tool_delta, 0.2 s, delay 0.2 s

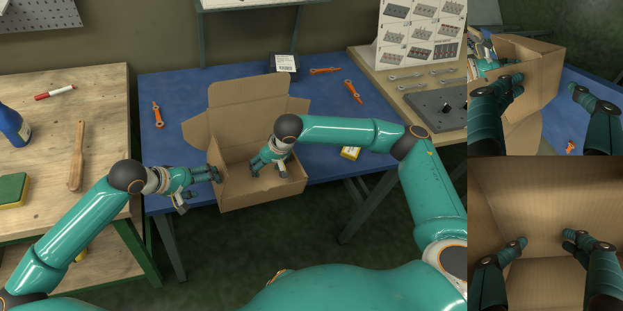R 123 737 542, -10 98 20, -96 -4 -29, 55, tips 0 -37 146, 12 35 147, -12 35 146. L -59 648 418, 57 72 39, -71 67 -20, 68, tips 0 44 145, 12 -41 147, -12 -42 147. Base. Camera 1608, 2 78 63, 100 -3 0

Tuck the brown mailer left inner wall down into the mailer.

R503499513500501500501t500502500i500504502m500500500 L481470546462501508502t500500500i500496500m500500500 B500500500
